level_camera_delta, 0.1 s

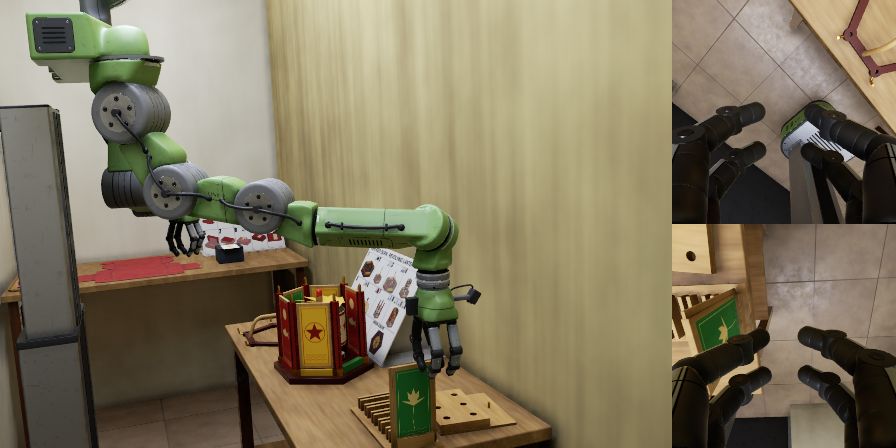R 158 440 1178, 0 100 0, 29 0 -96, 21, tips 18 -18 146, 18 19 147, -18 19 147, -18 -19 146. L -489 354 2071, 0 100 0, 89 0 -46, 30, tips 18 23 147, 18 -23 147, -18 -23 147, -18 23 147. Base. Camera 642, -1 14 99, 100 6 0

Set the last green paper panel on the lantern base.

R492494535501501499501t500500500i500500500m500500500r500500500 L500500500500500500501t500500500i500500500m500500500r500500500 B500500500
